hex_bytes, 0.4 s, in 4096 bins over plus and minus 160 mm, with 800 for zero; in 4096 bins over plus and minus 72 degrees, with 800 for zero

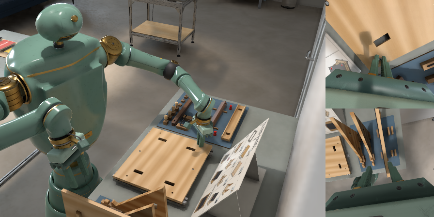R -223 723 696, 23 97 -12, -40 -2 -92, 45. L 192 988 1173, 0 100 -1, -35 1 94, 9. Base. Camera 1037, 1 56 83, 100 -2 0

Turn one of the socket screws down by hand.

80080080080080080097680080180D7FF803907FED800800800
